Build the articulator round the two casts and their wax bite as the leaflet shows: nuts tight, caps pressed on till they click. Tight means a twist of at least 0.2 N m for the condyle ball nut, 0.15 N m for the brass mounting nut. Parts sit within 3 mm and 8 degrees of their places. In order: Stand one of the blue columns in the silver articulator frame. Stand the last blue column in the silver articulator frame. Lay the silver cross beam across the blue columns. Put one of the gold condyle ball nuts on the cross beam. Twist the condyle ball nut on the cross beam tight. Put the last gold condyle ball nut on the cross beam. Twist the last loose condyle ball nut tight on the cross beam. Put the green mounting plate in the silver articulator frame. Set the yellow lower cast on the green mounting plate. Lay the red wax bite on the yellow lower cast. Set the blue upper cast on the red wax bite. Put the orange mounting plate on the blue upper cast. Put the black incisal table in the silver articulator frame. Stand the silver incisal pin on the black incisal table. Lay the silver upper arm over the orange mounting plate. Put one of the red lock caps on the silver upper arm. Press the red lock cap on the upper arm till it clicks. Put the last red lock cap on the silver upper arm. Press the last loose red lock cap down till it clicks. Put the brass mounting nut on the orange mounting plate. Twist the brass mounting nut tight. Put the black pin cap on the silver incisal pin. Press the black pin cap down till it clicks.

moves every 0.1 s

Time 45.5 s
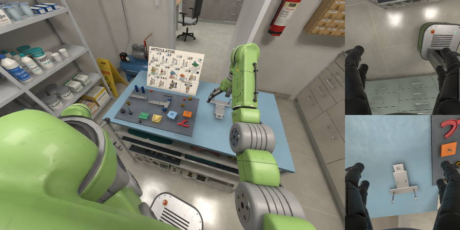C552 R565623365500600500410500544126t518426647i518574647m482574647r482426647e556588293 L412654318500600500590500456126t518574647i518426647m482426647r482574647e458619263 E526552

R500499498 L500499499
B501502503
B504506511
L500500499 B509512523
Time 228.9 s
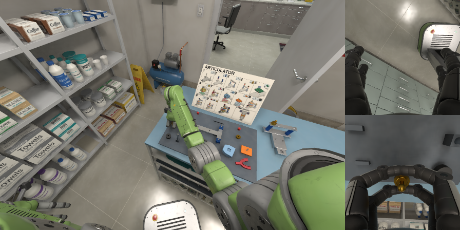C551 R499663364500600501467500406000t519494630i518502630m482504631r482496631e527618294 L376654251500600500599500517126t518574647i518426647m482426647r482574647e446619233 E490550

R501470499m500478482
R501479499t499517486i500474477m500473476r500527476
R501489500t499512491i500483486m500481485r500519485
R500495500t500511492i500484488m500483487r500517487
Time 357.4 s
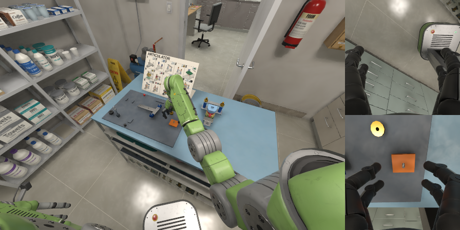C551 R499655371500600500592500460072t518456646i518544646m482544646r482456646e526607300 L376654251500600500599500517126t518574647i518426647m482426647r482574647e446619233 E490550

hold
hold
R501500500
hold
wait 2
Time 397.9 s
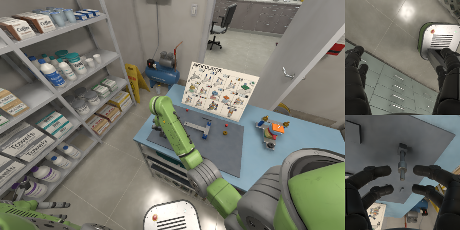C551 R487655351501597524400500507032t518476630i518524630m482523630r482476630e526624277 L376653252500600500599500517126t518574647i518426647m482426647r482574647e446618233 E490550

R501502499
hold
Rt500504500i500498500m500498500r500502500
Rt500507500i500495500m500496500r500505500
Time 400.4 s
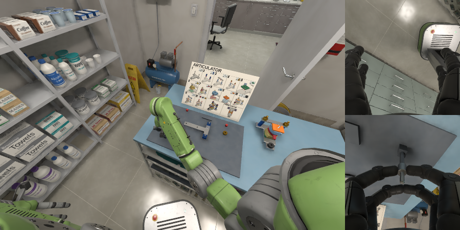C551 R487655351501597524400500507009t518488630i518512630m482507630r482495630e526625277 L376653252500600500599500517126t518574647i518426647m482426647r482574647e446618233 E490550

hold
hold
R501495499
R501490499
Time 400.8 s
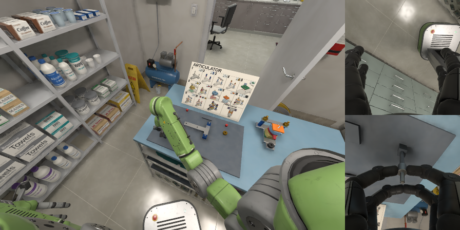C551 R487654351501597525400500507009t518488630i518512630m482507630r482495630e526624277 L376653252500600500599500517126t518574647i518426647m482426647r482574647e446618233 E490550

R501483499
R501478499
R501478499
R501481499
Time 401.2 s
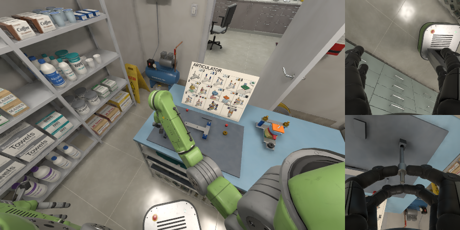C551 R487646351501597525400500507008t518488630i518512630m482507630r482495630e525620278 L376653252500600500599500517126t518574647i518426647m482426647r482574647e446618233 E490550

R501489499
hold
hold
R507493499500501500500
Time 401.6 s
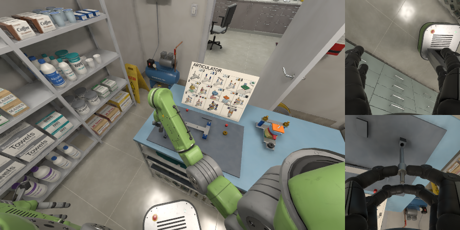C551 R487644351501597524400500507008t518488630i518512630m482507630r482495630e525618279 L376653252500600500599500517126t518574647i518426647m482426647r482574647e446618233 E490550

R517488498
R532490496500502500500
R546495494499503500500
R553498493499503500500
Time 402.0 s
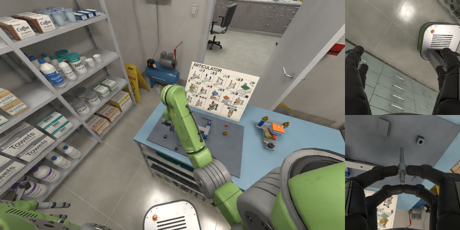C551 R503640350502597524401499510008t518488630i518512630m482507630r482495630e531617275 L376653252500600500599500517126t518574647i518426647m482426647r482574647e446618233 E490550

R554499493500503500500
R554500494500504500500
R554501494499504499500
R554501494499503499500
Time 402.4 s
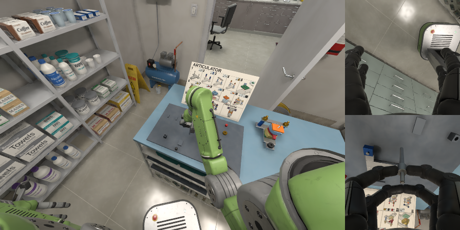C551 R525641347502597524401499515008t518488630i518512630m482507630r482495630e539619269 L376653252500600500599500517126t518574647i518426647m482426647r482574647e446618233 E490550

R554500494500503499500
R555501494500504499500e511498488
R555501494500504499500
R554501493499504499500
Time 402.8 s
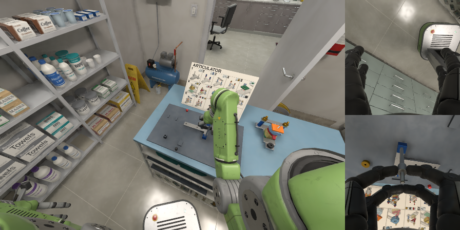C551 R549642345503597524402498520008t518488630i518512630m482507630r482495630e544619264 L376654252500600500599500517126t518574647i518426647m482426647r482574647e446619233 E490550

R554501493499504499500
R554500494500503499500
R554500494500503499500
R554500494500504499500
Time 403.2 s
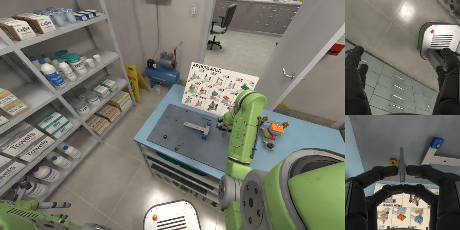C551 R572642342504597523403498525008t518488630i518512630m482507630r482495630e548619264 L376654252500600500599500517126t518574647i518426647m482426647r482574647e446619233 E490550

R554500494500504499500
R554501493500504499500
R553501493500503499500
R553500494500503499500
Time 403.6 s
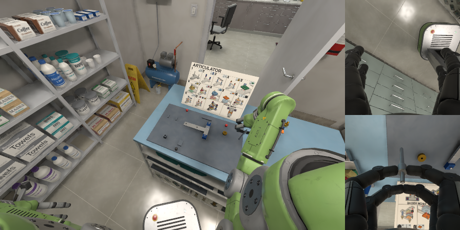C551 R595642340505597523404499529008t518488630i518512630m482507630r482495630e554618267 L376654252500600500599500517126t518574647i518426647m482426647r482574647e446619233 E490550

R554500494500504499500
R553500494500504499500
R553500494500504499500
R553500494500503499500
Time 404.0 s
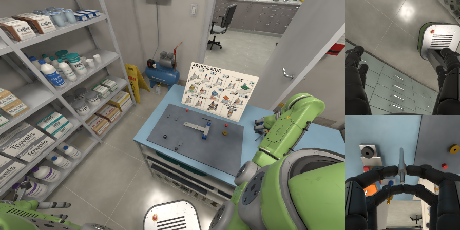C551 R618643338507597522406499535008t518488630i518512630m482507630r482495630e565615273 L376654252500600500599500517126t518574647i518426647m482426647r482574647e445619233 E490550

R553500493500503499500
R551503493500504499500
R545506495
R530511496500502499500
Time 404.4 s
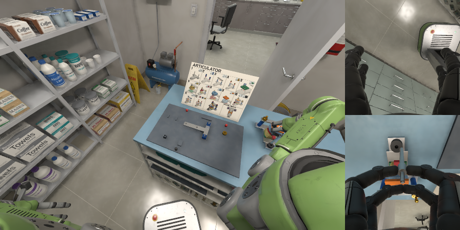C551 R638645335507597521408499538008t518488630i518512630m482507630r482495630e577613277 L376654252500600500599500517126t518574647i518426647m482426647r482574647e445619233 E490550

R513513498
R502509499
hold
R499499499
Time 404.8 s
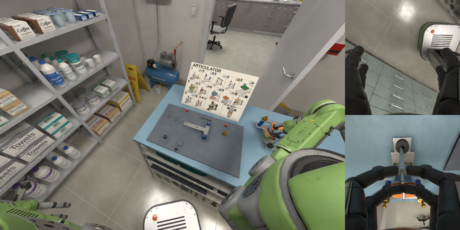C551 R640648335508597521408499539008t518488630i518512630m482507630r482495630e579615277 L376654252500600500599500517126t518574647i518426647m482426647r482574647e445619233 E490550

hold
hold
hold
R498499499
hold
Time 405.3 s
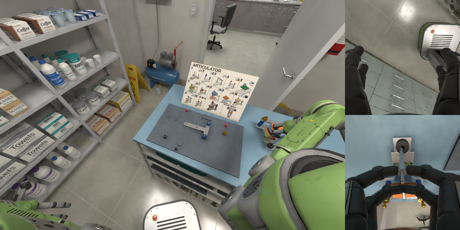C551 R640649335508597521408499539008t518488630i518512630m482507630r482495630e578615277 L376654252500600500599500517126t518574647i518426647m482426647r482574647e445619233 E490550

hold
hold
R499500500499500501500
R499502500
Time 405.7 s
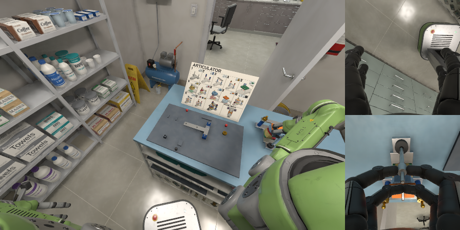C551 R640649335507598520408499539008t518488630i518512630m482507630r482495630e579614277 L376654252500600500599500517126t518574647i518426647m482426647r482574647e445619233 E490550

R499501500499500501500
hold
hold
hold
R500501498
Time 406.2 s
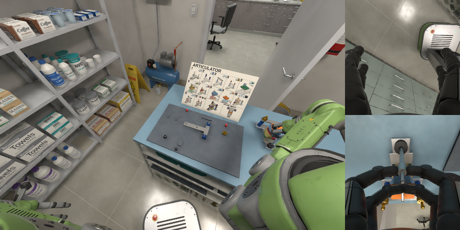C551 R640649335507598520408498539008t518488630i518512630m482507630r482495630e579614278 L376654252500600500599500517126t518574647i518426647m482426647r482574647e445619233 E490550

R500504498
R500505499
R499505499
R499506499
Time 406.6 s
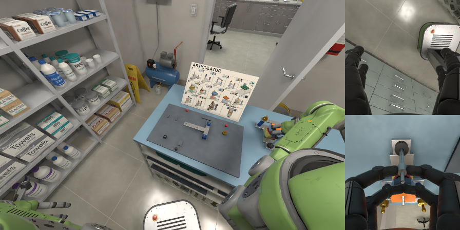C551 R640652335507598520408498539008t518488630i518512630m482507630r482495630e579615278 L376654252500600500599500517126t518574647i518426647m482426647r482574647e445619233 E490550

R499506499
R499503499
hold
hold
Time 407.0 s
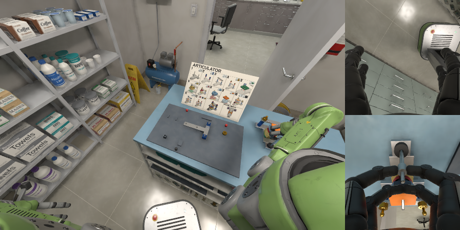C551 R640653335507598520408498539008t518488630i518512630m482507630r482495630e578616277 L376654252500600500599500517126t518574647i518426647m482426647r482574647e445619233 E490550

hold
R500500499t500504498i500493497m500493496r500507496
Rt500500501i500499500m500499500r500501500
Rt500499500i500501500m500501500r500499500
Rt500498500i500502500m500502500r500498500
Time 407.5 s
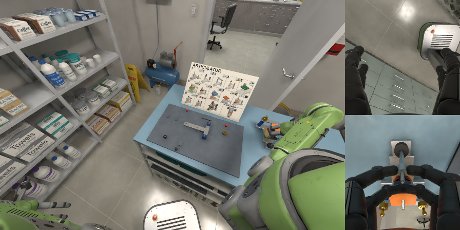C551 R640653335507598520408498539011t518486631i518514631m482508631r482494631e579616278 L376654252500600500599500517126t518574647i518426647m482426647r482574647e445619233 E490550

Rt500498499i500502499m500502499r500498499
Rt500498500i500502500
hold
Rt500501500i500500501m500504500r500496500
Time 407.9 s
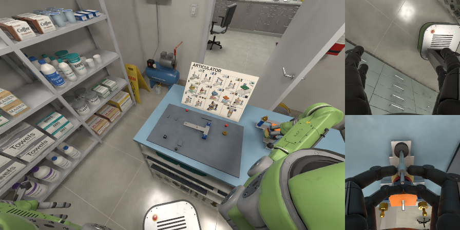C551 R640654335507598520408498539015t518484631i518515630m482509630r482493630e578616277 L376654252500600500599500517126t518574647i518426647m482426647r482574647e445619233 E490550

Rt500499500i500501500m500506500r500492500
Rt500499500i500499500
Rt500499500i500500499
Ri500499500
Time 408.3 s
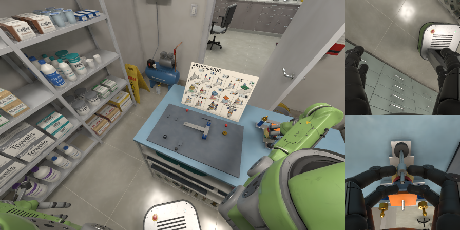C551 R640653335507598520408498539015t518484630i518515630m482515630r482485630e578616277 L376654252500600500599500517126t518574647i518426647m482426647r482574647e445619233 E490550

Rt500497500i500504500m500504500r500495500
hold
hold
hold
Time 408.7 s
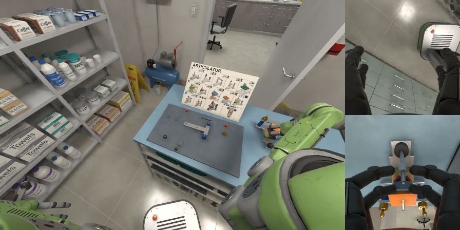C551 R640653335507598520408498539022t518481630i518519630m482518630r482481630e578616277 L376654252500600500599500517126t518574647i518426647m482426647r482574647e445619233 E490550

hold
hold
hold
R499499498500500499500
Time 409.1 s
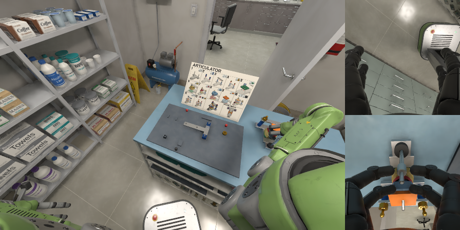C551 R640653335507598520408499539022t518481630i518519631m482519630r482481630e578616277 L376654252500600500599500517126t518574647i518426647m482426647r482574647e445619233 E490550

R499498497500500498500t500504500i500497500m500498500r500502500
R499498497t500506500i500495500m500495500r500505500
hold
Rt500504500i500495500m500495500r500505500
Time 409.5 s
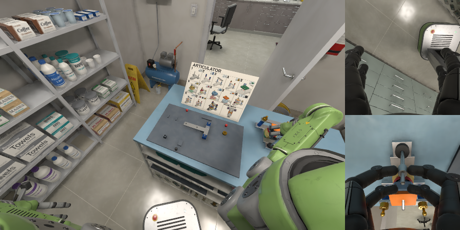C551 R640653335508598520408500539013t518486630i518515631m482515630r482485630e578617277 L376654252500600500599500517126t518574647i518426647m482426647r482574647e445619233 E490550

Ri500495500m500495500r500505500
Rt500498500i500499500m500495500r500505500
Rt500497500i500501500m500495500r500505500
Rm500495500r500505500
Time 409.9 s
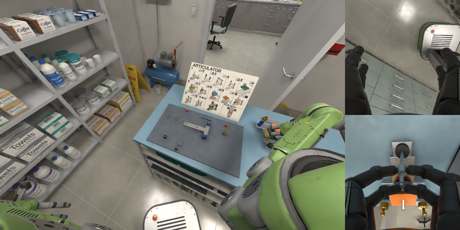C551 R640653335508598520408500539014t518484631i518514631m482509630r482490630e578617277 L376654252500600500599500517126t518574647i518426647m482426647r482574647e445619233 E490550

Rm500495500r500505500
R499499500m500496500r500505500
R500499501t500503499i500497499m500499499r500502499
Rt500506498i500493497m500496497r500504497
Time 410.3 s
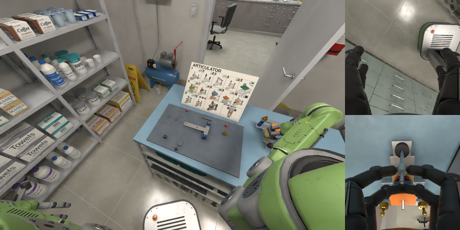C551 R640653335508598520408500539013t518485630i518514631m482507631r482493631e578617277 L376654252500600500599500517126t518574647i518426647m482426647r482574647e445619233 E490550

Rt500506500i500495500m500497500r500503500
Rt500501500i500499500m500499500r500501500
Rt500502499i500496498m500496498r500504498
Rt500502498r500505497
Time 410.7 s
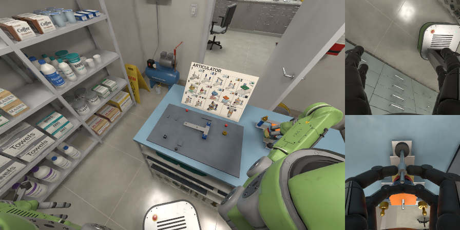C551 R640653335508598520408500539010t518487631i518513631m482506631r482494631e578617277 L376654252500600500599500517126t518574647i518426647m482426647r482574647e445619233 E490550

Rt500501499i500498499m500498499r500502499
Rt500499500i500501500m500501500r500499500
Ri500502501m500502501r500498501
Rt500498500i500503500m500503500r500497500
Rt500498500
Ri500502500r500498500
Rt500501500i500499500m500505500r500495500
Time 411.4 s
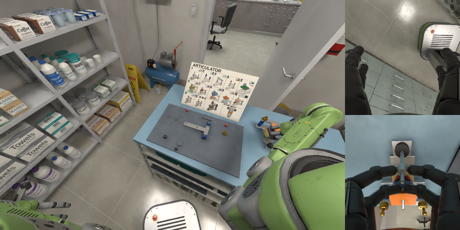C551 R640653335508598520408500539016t518484631i518516631m482509631r482491631e578617277 L376654252500600500599500517126t518574647i518426647m482426647r482574647e445619233 E490550

Rt500501500i500499500m500506500r500494500
hold
Rt500499500
hold
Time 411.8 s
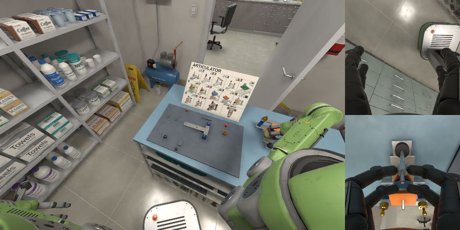C551 R640653335508598520408500539014t518485631i518515631m482515631r482485631e578617277 L376654252500600500599500517126t518574647i518426647m482426647r482574647e445619233 E490550

Rt500498500i500502500m500502500r500498500
Rt500497500i500504500m500504500r500496500
Rt500497500
hold
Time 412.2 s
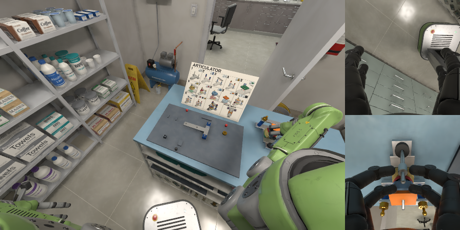C551 R640653335508598520408500539021t518482630i518518631m482518631r482482631e578617277 L376654252500600500599500517126t518574647i518426647m482426647r482574647e445619233 E490550

hold
hold
hold
hold
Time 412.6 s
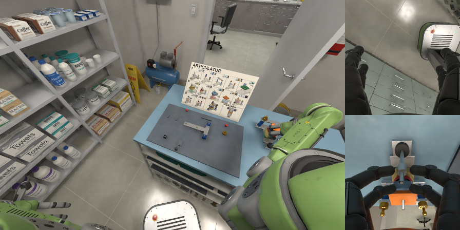C551 R640653335508598520408500539022t518481630i518519631m482519631r482481631e578617277 L376654252500600500599500517126t518574647i518426647m482426647r482574647e445619233 E490550

Rr500500499
Rt500498500i500502499m500502499r500498499
Rt500496500i500504499m500504499r500496499
Ri500504500m500504500r500496500
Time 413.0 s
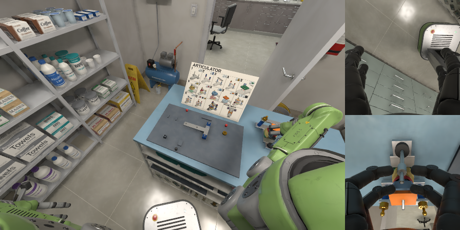C551 R640653335508598520408500539026t518479630i518521630m482521630r482479630e578617277 L376654252500600500599500517126t518574647i518426647m482426647r482574647e445619233 E490550

hold
hold
hold
R499497499
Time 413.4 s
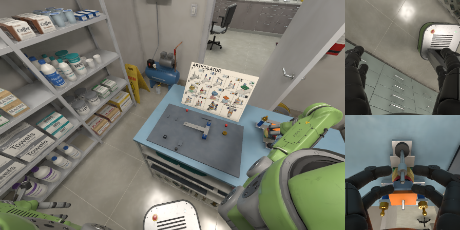C551 R640653335508598520408500539030t518477630i518523631m482523631r482477630e578617277 L376654252500600500599500517126t518574647i518426647m482426647r482574647e445619233 E490550

R499488499
R498477499500501500500
R495467500500503500500e501480503 Le500501500
R487465502499505501500t500498500i500502500m500502500r500498500
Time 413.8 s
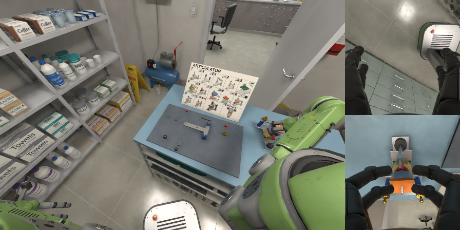C551 R638644335509598519409500542030t518477630i518523631m482523631r482477630e578613278 L376655252500600500598500517126t518574647i518426647m482426647r482574647e445620233 E490550

R470476507498513501500t500492500i500507500m500508500r500492500
R454493511497521502500i500508500
R446503514497525502500
R445509514497525502500
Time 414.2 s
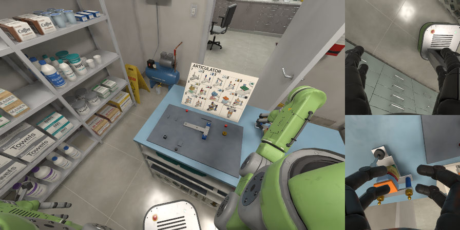C551 R619641340512598513426500567045t518470630i518530631m482530631r482470631e569613279 L376655252500600500599500517126t518574647i518426647m482426647r482574647e445620233 E490550

R445511514498525503500
R445511514498526504500
R446511513498526504500
R446510513498525504500
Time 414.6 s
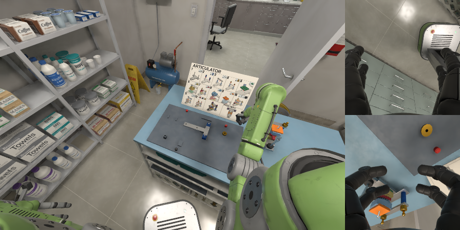C551 R596646346511599505457500590046t518469630i518531631m482531631r482469631e560616280 L376655252500600500599500517126t518574647i518426647m482426647r482574647e445620233 E490550

R446511513499525504500
R446511514499525504500
R446510514500525504500
R446510513500525504500
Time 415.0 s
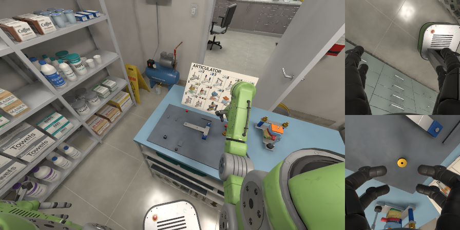C551 R572651353508600501493500600046t518469630i518531631m482531631r482469631e553618283 L376655252500600500599500517126t518574647i518426647m482426647r482574647e446620233 E490550

R446510512500525504500
R447510513501525504500
R448511513502525504500
R452512512502523504500
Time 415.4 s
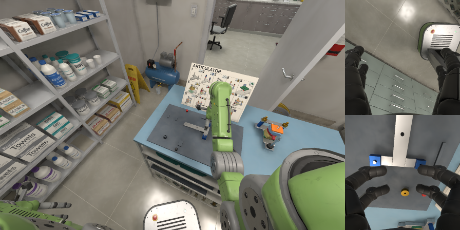C551 R550656359503600499530500595046t518469630i518531631m482531631r482469631e546620286 L376655252500600500599500517126t518574647i518426647m482426647r482574647e446620233 E490550

R465514508501516504500
R480515504501509503500
R492510501501504501500
hold
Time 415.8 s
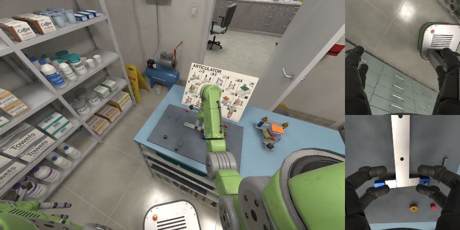C551 R541661360501600500542500591046t518469630i518531631m482531631r482469631e543626288 L376655251500600500599500517126t518574647i518426647m482426647r482574647e446620233 E490550

hold
hold
hold
hold
R501499500
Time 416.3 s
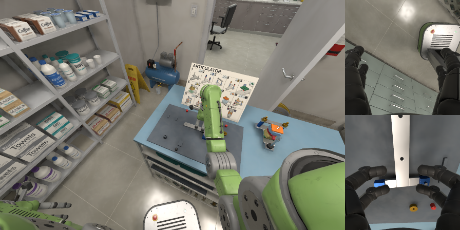C551 R542661361501600500542500591046t518469630i518531631m482531631r482469631e543626289 L376655252500600500599500517126t518574647i518426647m482426647r482574647e446620233 E490550

hold
hold
hold
R501510498494500501500
R501520498489500501500
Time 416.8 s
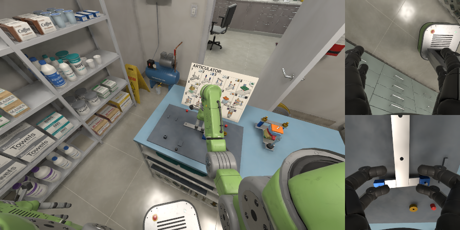C551 R542662361500600497542503591046t518469630i518531631m482531631r482469631e543625290 L376655252500600500599500517126t518574647i518426647m482426647r482574647e446620233 E490550

R501523498490500500500e500496512
R500520498494500500500e500500505
R500517498e500504500
R500513498e500505497
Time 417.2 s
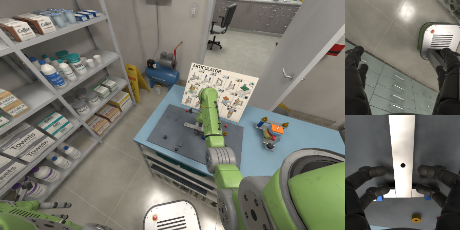C551 R542671359500599486542513590046t518469630i518531631m482531631r482469631e543625292 L376655251500600500599500517126t518574647i518426647m482426647r482574647e446620233 E490550

R500507498e500503497
Re500502499
hold
Rt500501500i500497500m500497500r500503500
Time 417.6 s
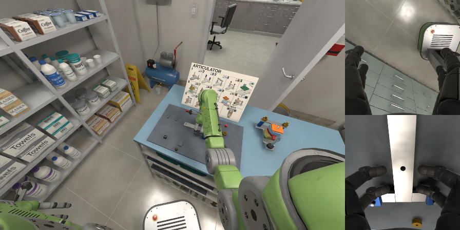C551 R542673360500599486542512590046t518469630i518531631m482531631r482469631e543625292 L376655252500600500598500517126t518574647i518426647m482426647r482574647e446620233 E490550

Rt500503500i500495500m500495500r500505500
Rt500505500i500495500m500495500
Rt500506500i500495500m500495500r500505500
Ri500495500m500495500r500505500
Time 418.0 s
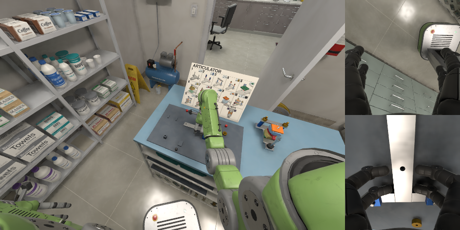C551 R542673360500599486542512590037t518474630i518526631m482526631r482474630e543625292 L376655251500600500599500517126t518574647i518426647m482426647r482574647e446620233 E490550

Rt500503500i500495500m500495500r500505500
Rt500502500i500495500m500495500r500505500
Rt500502500i500499500m500500499r500502500
Rt500503500r500499500
Rt500502499i500493497m500493497r500506497
